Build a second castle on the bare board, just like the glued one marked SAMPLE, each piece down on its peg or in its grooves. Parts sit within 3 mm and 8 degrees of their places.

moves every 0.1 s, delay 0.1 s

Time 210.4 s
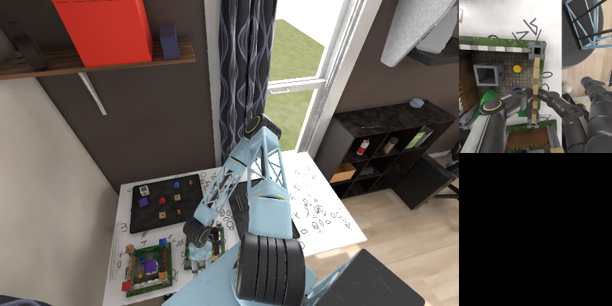C545 R471766339501600494507494400002t500485674i530595676m500511676r470596676e535633415

R500505500
R500505500
R500506500
R500506499
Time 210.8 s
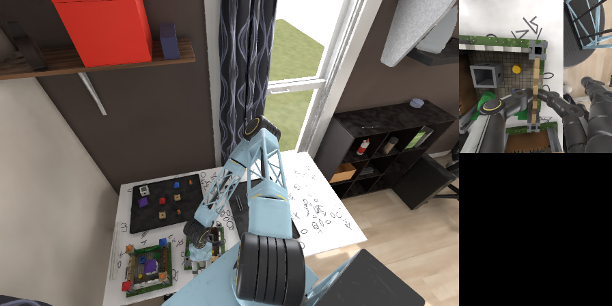C545 R471768339501600494507494400002t500485674i530595676m500511676r470596676e535635415

R500506499
R500505500
R500505500
R500505500
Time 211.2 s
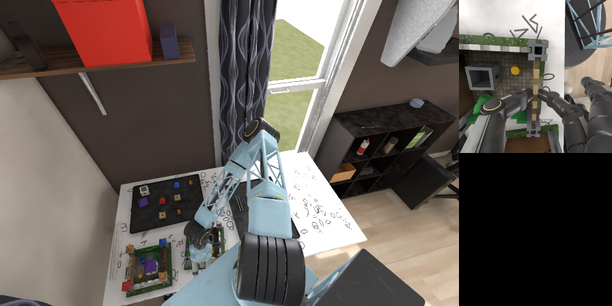C545 R471771339501600494507494400002t500485674i530595676m500511676r470596676e534637414

R500504500
R500503500
R500503500
R500502500
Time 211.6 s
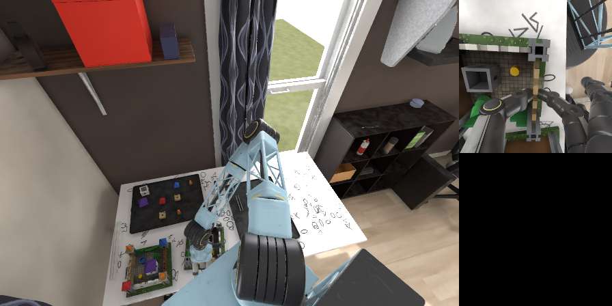C545 R471773339501600494507494400002t500485674i530595676m500511676r470596676e534639414

R500501500
R500501500
R500502500
hold
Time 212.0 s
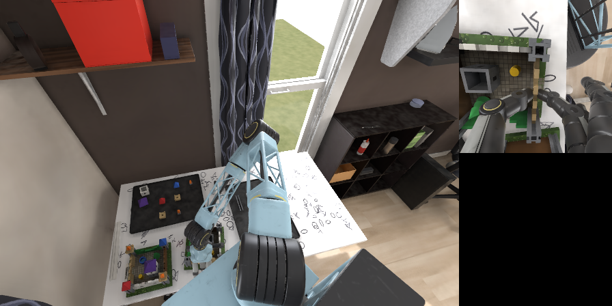C545 R471773339501600494507494400002t500485674i530595676m500511676r470596676e534639414

R500501500
R500502500t500513495m500477488r500499500
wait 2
R500500500
hold
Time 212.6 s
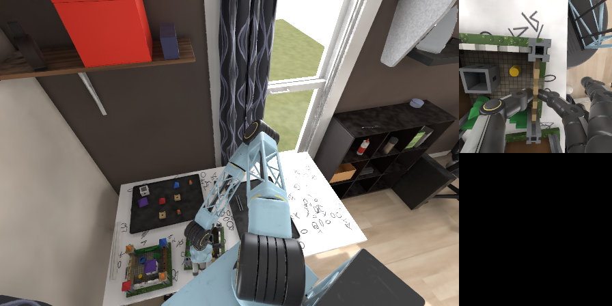C545 R471773339501600494507494400002t500485674i530595676m500510676r470595676e534639414

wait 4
Rt500507498m500488495
Rt500501500m500499500
Rt500499500m500501500
hold
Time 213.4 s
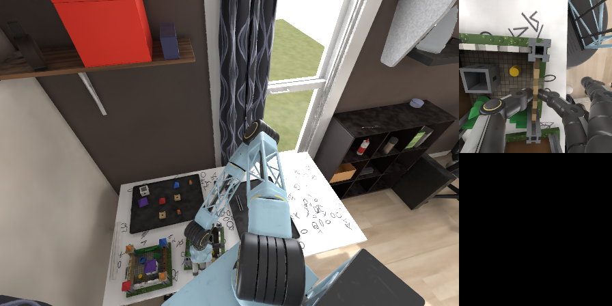C545 R471773339501600494507494400004t500485675i530595676m500512677r470595676e534639414

Rt500499499m500500499
Rt500498500i500502499m500501500r500502499
Rt500494500i500504498m500505500r500504498
Rt500491501i500516492m500510501r500515492
Rt500493501i500520489m500508501r500520488
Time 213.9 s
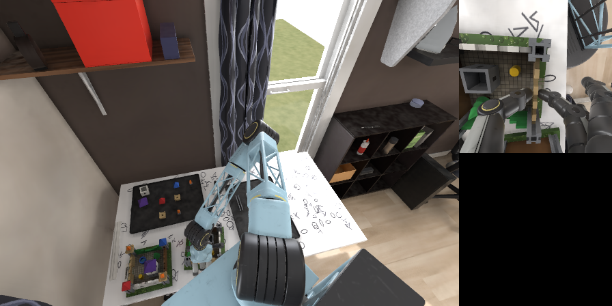C545 R471773339501600494507494400012t500480675i530598674m500516677r470598675e534639414

Rt500497501i500516490r500519488
R500498500i500514490r500515489
R500494500i500510492r500509493
R500489500r500506495
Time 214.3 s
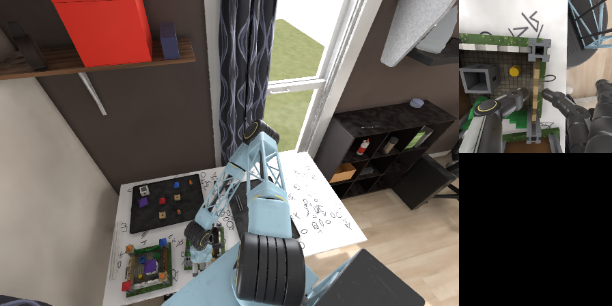C545 R471773339501600494507494400023t500476676i530621661m500522678r470620661e534638414

R500484499i500502498
R500479500i500503497
R500477500
R500478500i500504496
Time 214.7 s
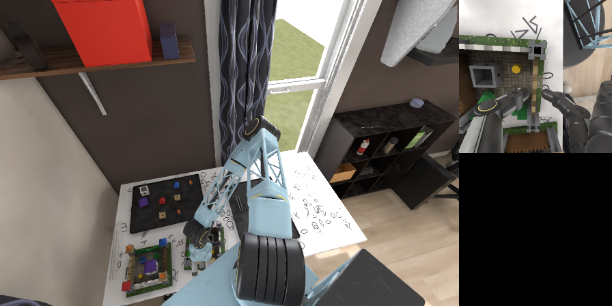C545 R471765339501600494507494400023t500476676i530622660m500522678r470624657e535631415

R500481500
R501487500
R500495500
hold
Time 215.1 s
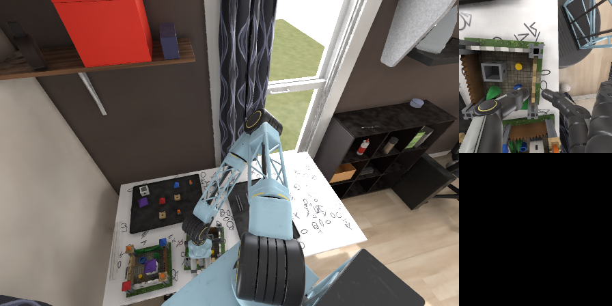C545 R471758339501600494507494400023t500476676i530622660m500522678r470624657e535626415

hold
R498496502t500499500m500502500
R495493505t500498500
R491491510t500497500m500503500
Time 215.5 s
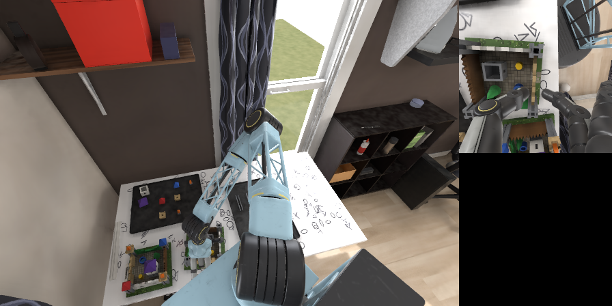C545 R470757340501600494507494400024t500475676i530622660m500523678r470624657e534624415

R486491515500499500500
R480493521500496500500t500496500m500504500
R475496526500492500500t500498500m500502500e483479500
R470498529500489500500t500495500m500504500
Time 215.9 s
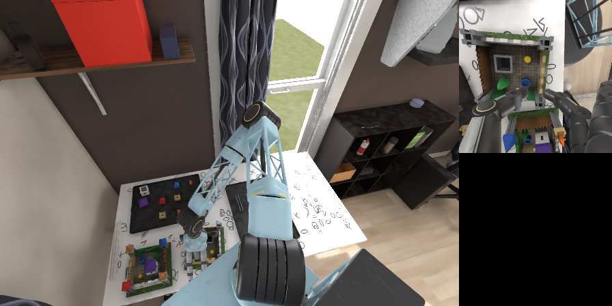C545 R463754347501600494511494401031t500472676i530622660m500526678r470624657e529615415

R468499531500487501500t500498500m500502500
R467500532500485501500t500495500m500505500
R468500532501484501500t500498500m500502500e477486498
R470500530501483501500t500495500m500504500
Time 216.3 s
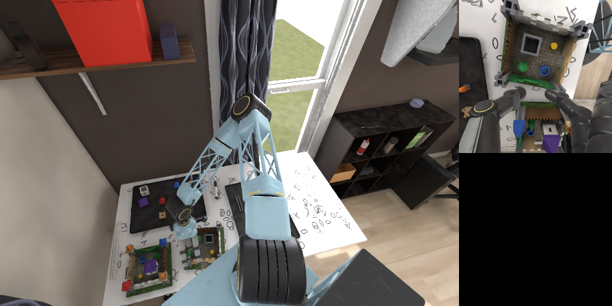C545 R450754360502600495532494405039t500468676i530622660m500530678r470624657e518607414

R472501528500483501500t500498500m500501500
R473502527500484501500t500495500m500504500e484497498
R474501526501484501500t500498500m500502500
R476501525501483501500t500496500m500505500
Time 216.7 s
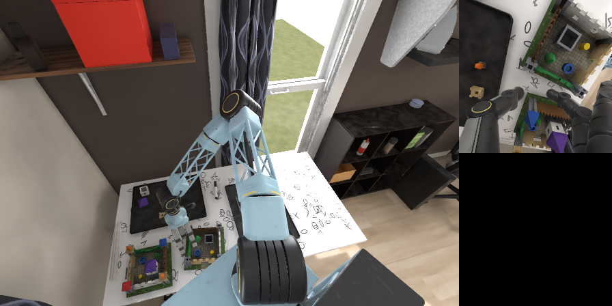C545 R438754372502600495554495416046t500464676i530622660m500533678r470624657e510605413

R476500525501483501500t500499500m500502500
R476500524501484501500t500496500m500504500e490504499
R476500523501484501500t500493500m500506500
R477501523500483501500t500492500m500507500
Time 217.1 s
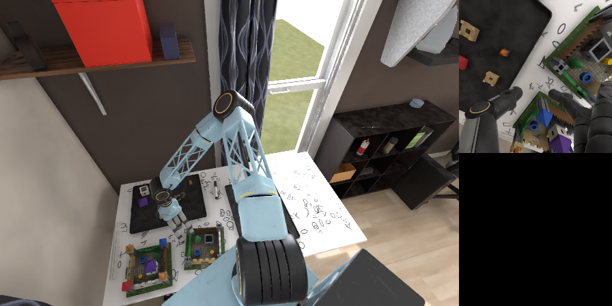C545 R427754383502600496574496433052t500461676i530622660m500537678r470624657e505606412

R477501524500483501500
R477501523501484501500
R477500523501484501500
R476500523501483501500
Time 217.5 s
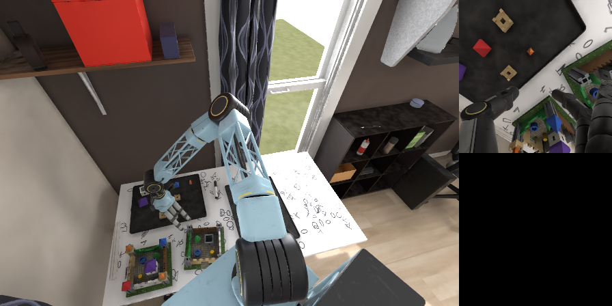C545 R417754393502600497588497453064t500455676i530622660m500543678r470624657e500609412

R476500523501483501500
R476501523501484501500
R476500524501484501500e492515500
R475500524500484501500
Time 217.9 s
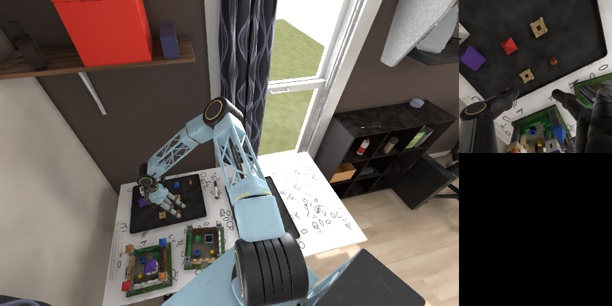C545 R406755403502600498597498477065t500455676i530622660m500543678r470624657e495615412

R475501524500484501500
R474501525501484501500
R473499527501483501500
R472500529501483501500
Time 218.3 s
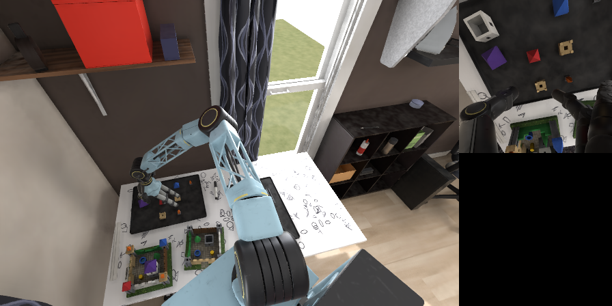C545 R395756414502600498600498502065t500455676i530622660m500543678r470624657e489623410

R470501530501484502500
R468501531501485502500
R467501532501485501500
R467502532501487501500
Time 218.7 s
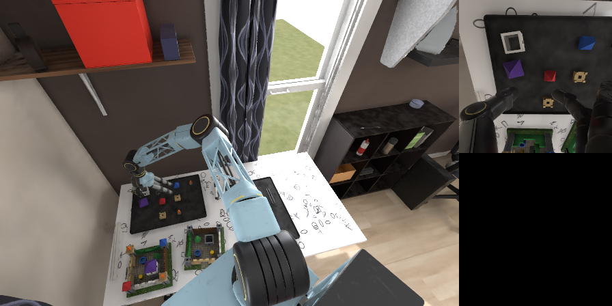C545 R382756427501600498596500527065t500455676i530622660m500543678r470624657e478632407

R468504532502490501500
R471507529502494501500
R475512524
R484518515
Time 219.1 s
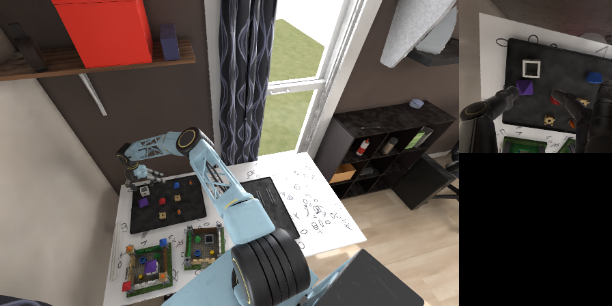C545 R369759440500600498592500539065t500455676i530622660m500543678r470624657e463644398

R492520508
R498517504
R499512501
hold
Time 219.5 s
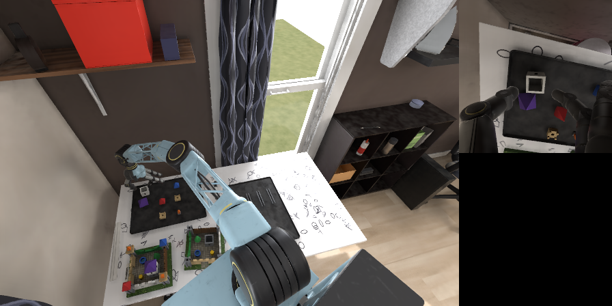C545 R366766443500600499592500539065t500455676i530622660m500543678r470624657e458651394

R500501500
hold
hold
hold
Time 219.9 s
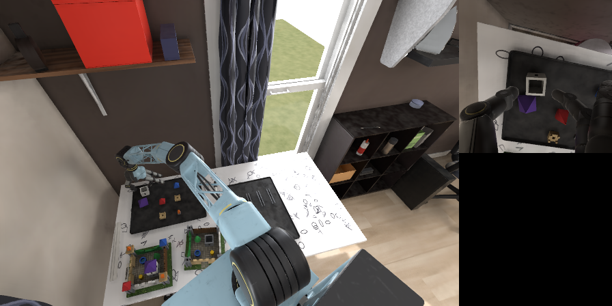C545 R365767444500600500592500539065t500455676i530622660m500543678r470624657e459651394

R500503500t500502500i500503498m500497500
R501507500t500505499i500501499m500492499r500497503
R501512500t500501500i500502498m500499500r500501500
R501515501t500506499i500499501m500493499r500498502
R500516500t500500501i500501499m500502500r500501499
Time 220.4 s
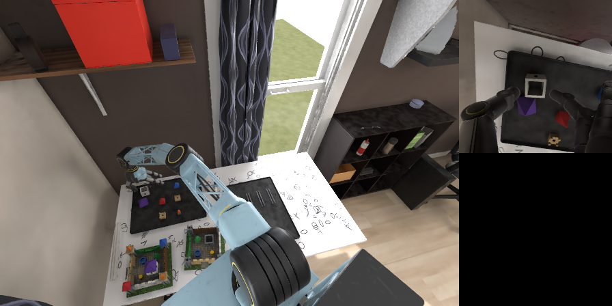C545 R366771444500600499592500539058t500457676i530624658m500539678r470624658e457654392

R500515500t500499500i500501499
R500512500t500498500m500504501
R500507501r500502498
R500503500
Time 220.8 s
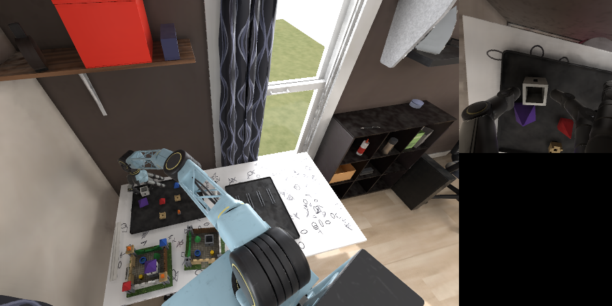C545 R366777444500600499592500539060t500457676i530624657m500540678r470623658e455659389

hold
hold
Rt500502500m500498500r500502498
Rt500505500m500495500
Rt500504500i500499501m500494499r500501499
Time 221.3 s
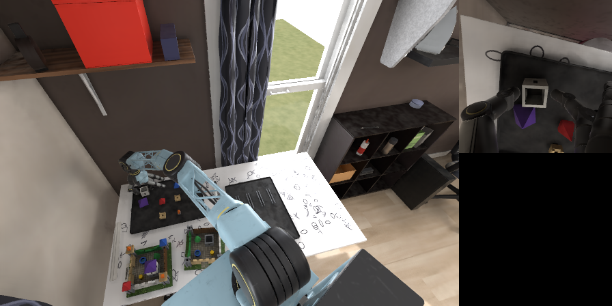C545 R366777444500600500592500539059t500458676i530625657m500540678r470622659e455659389

Rt500501500i500500499m500499500r500503498
Rt500503500i500500499m500498500
Rt500506500i500501499m500496500
Rt500509500
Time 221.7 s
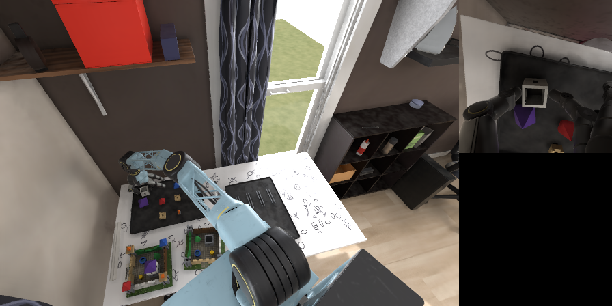C545 R366777444500600500592500539051t500461676i530624657m500536678r470624658e455659389

Rt500505500m500495500
Rt500505500m500495500
R500500500t500504499i500498502m500493499r500499501
Rt500510497i500494505m500485495r500494505
Rt500515495i500493506m500476492r500493506
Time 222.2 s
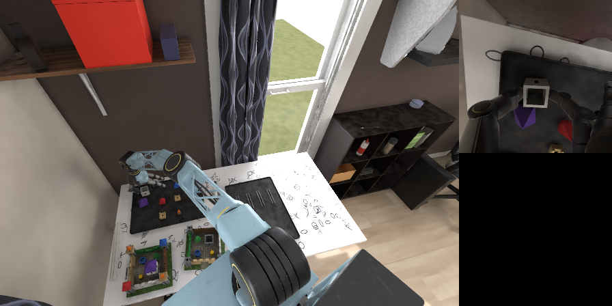C545 R366777444500600500592500539042t500467676i530624657m500532678r470624657e455659389

Ri500492506r500492506
Rt500516496i500492506m500476493r500492506
Rt500515496i500492506r500492506
Ri500492505r500492505
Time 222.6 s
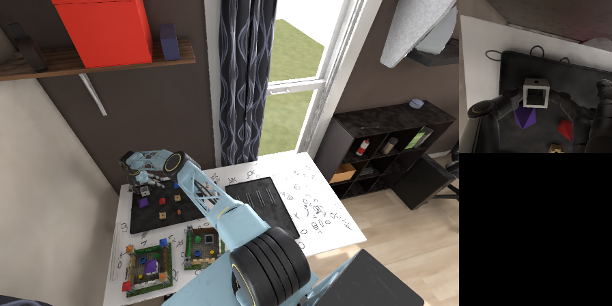C545 R366777444500600500592500539040t500468675i530614665m500531678r470614665e455659389

Ri500492505r500492505
R500499500i500492505r500492505
R500495500i500492505r500492505
R500489500i500492504r500492504
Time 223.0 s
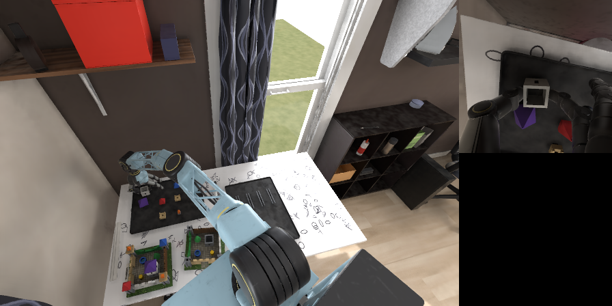C545 R366777444500600500592500539040t500468675i530604671m500531678r470604672e455658389

R501482500i500493504r500493503
R501476500i500494503r500495502
R502469499
R504465497
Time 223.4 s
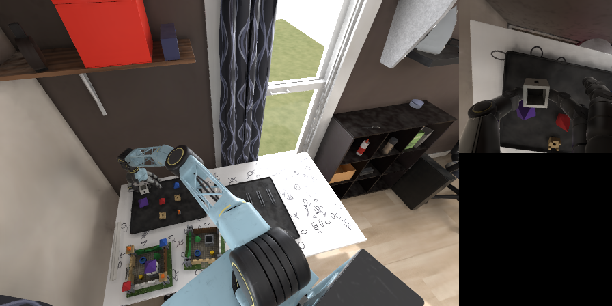C545 R366769444500600500592500539040t500468675i530596676m500531678r470596675e460650395

R514469491499501500500
R524477483499502500500
R531486478499502500500
R534492474499502500500
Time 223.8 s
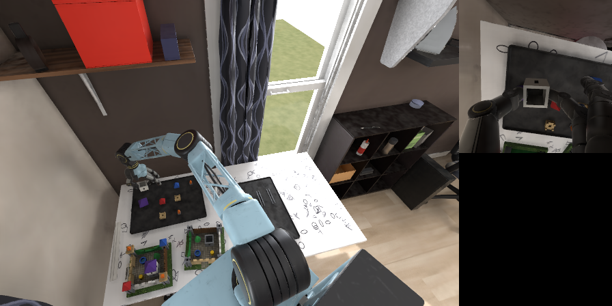C545 R373757439499600501593500537040t500468675i530595676m500531678r470596675e474636404

R537497472499503499500
R538498472499503499500
R538498473498503499500
R539498473498503499500
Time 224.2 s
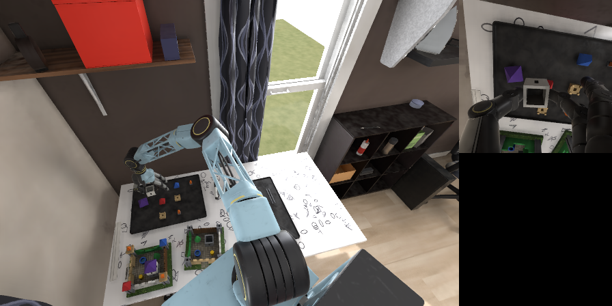C545 R389755427500600501594500533040t500468675i530595676m500531678r470596675e489626410

R538497473499504500500
R538497472499504500500
R538497473499504499500
R537498473499504499500
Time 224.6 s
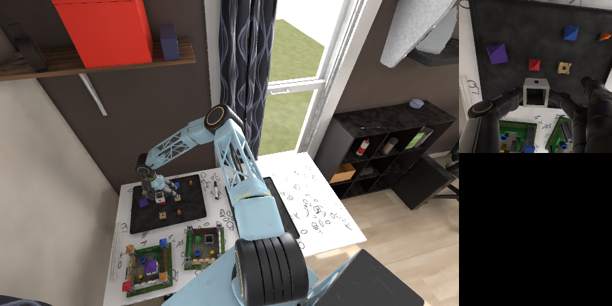C545 R405754415499600500596501528040t500468675i530595676m500531678r470596675e501617413

R537498473499504499500
R538497474499504500500
R539498473499504499500e526487502
R538497473499503499500
